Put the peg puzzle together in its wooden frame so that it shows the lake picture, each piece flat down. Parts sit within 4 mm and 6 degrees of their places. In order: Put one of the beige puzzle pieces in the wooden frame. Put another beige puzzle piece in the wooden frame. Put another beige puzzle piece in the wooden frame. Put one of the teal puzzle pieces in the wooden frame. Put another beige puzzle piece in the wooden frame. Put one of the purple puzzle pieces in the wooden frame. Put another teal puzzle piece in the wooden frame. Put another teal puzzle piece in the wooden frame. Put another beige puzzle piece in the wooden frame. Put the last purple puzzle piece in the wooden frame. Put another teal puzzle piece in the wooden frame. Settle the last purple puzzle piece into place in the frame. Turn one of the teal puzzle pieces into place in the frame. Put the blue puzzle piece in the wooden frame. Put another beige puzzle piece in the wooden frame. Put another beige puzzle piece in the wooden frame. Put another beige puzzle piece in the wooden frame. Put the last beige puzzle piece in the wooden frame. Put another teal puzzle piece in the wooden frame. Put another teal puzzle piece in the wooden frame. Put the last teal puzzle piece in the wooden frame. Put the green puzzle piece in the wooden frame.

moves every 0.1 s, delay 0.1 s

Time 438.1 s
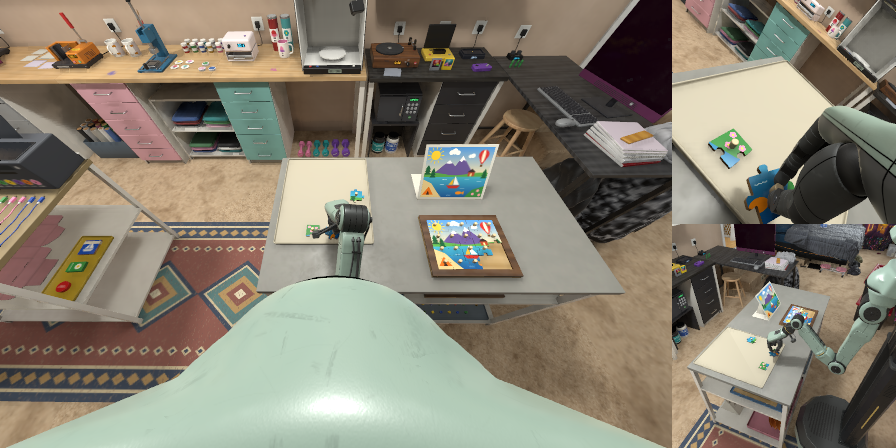C557 R504676357498600502480497598000t519543648i522568650m508554576r486551568e498665257 E500557

R546501491499508499500
R546501491499508499500
R547501491500508499500
R547501492500509498500
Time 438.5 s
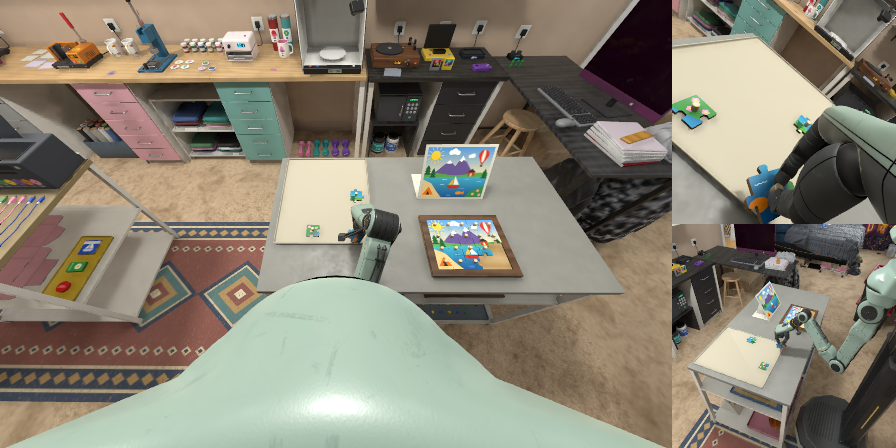C557 R525676353498600502492497600000t519543648i522568650m508554576r486551568e501665256 E500557

R547502492499509498500
R546502492499509499500
R546501493500510499500
R546501492500510499500
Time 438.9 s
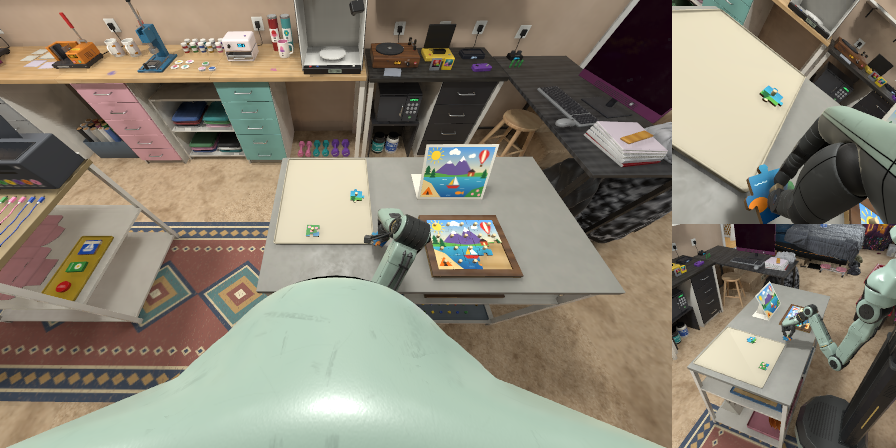C557 R546676349499600502506498600000t519543648i522568650m508554576r486551568e505665258 E500557

R546501491500509499500
R547500491500509499500
R547501491499509499500
R547501491499509499500
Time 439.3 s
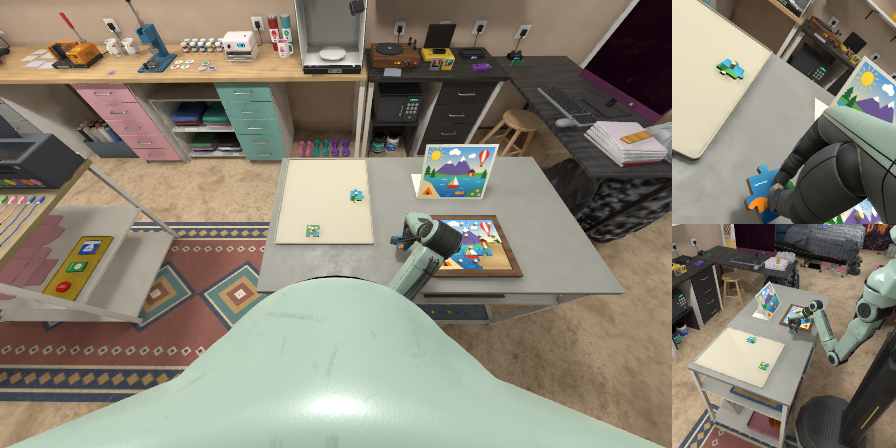C557 R568676345499600502520498598000t519543648i522568650m508554576r486551568e512663261 E500557

R546501491500508499500
R545501491500508499500
R545501491500508499500
R546501491500508499500
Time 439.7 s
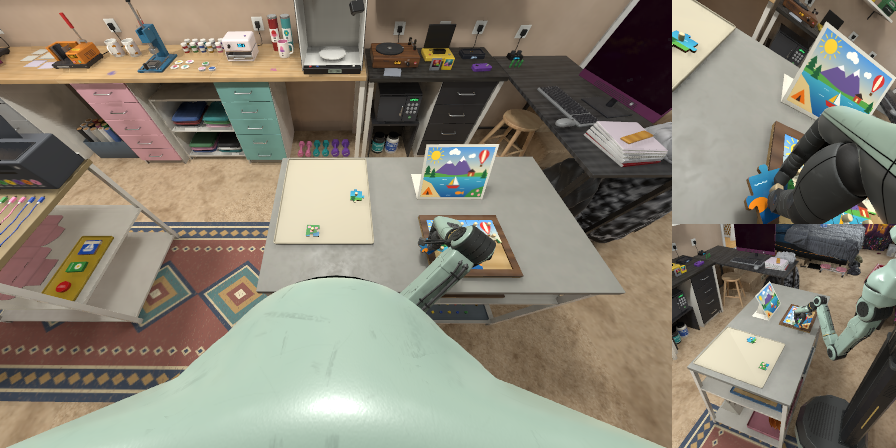C557 R588677340499600502532498595000t519543648i522567650m508554576r486551568e521661264 E500557

R547501491500508499500
R546501491499509499500
R545501491499509498500
R545502491500509498500
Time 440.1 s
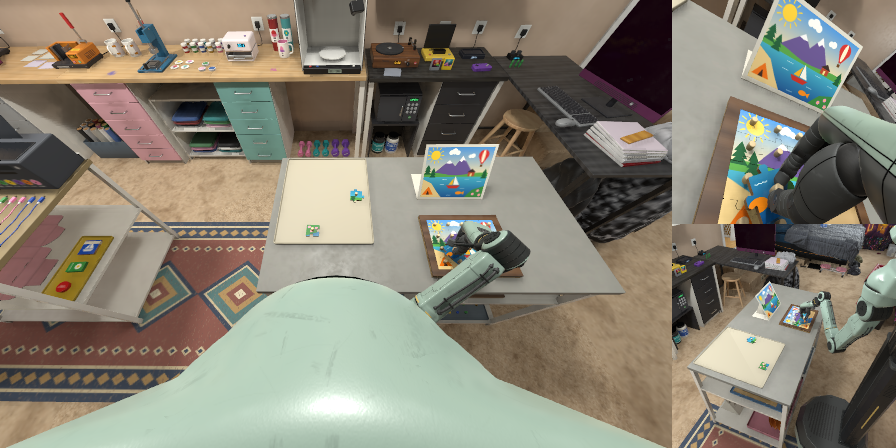C557 R610677336499600502544499590000t519543648i522567650m508554576r486551568e531657266 E500557

R544502491500510499500
R544502491500511499500
R542503492500511499500
R534503493500511499500
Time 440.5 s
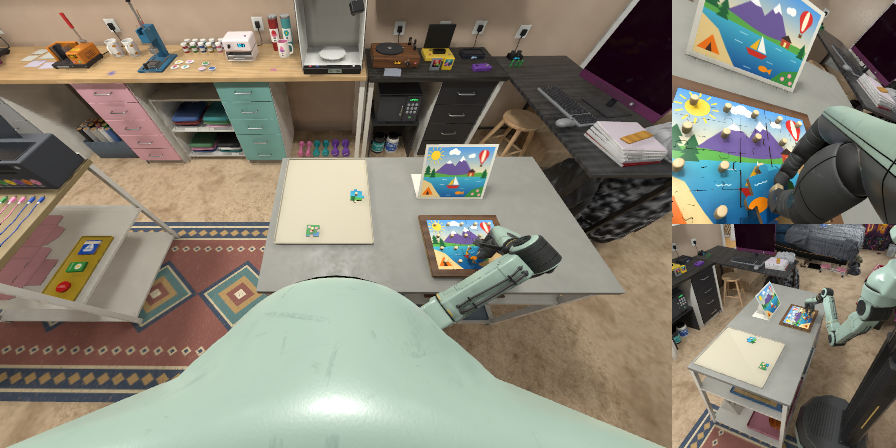C557 R629678331499600502557499582000t519543648i522567650m508554576r486551568e541652268 E500557

R525503495500511498500
R514504498500510498500
R506504500500508499500
R501507501
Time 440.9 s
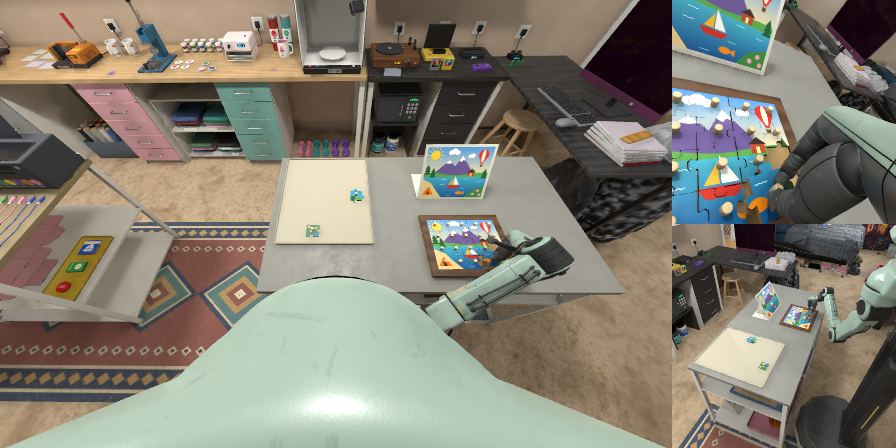C557 R638680329500600502569499573000t519543648i522567650m508554576r486551568e544651268 E500557

R499509501500502499500
R499509501
R498508501
R498506500
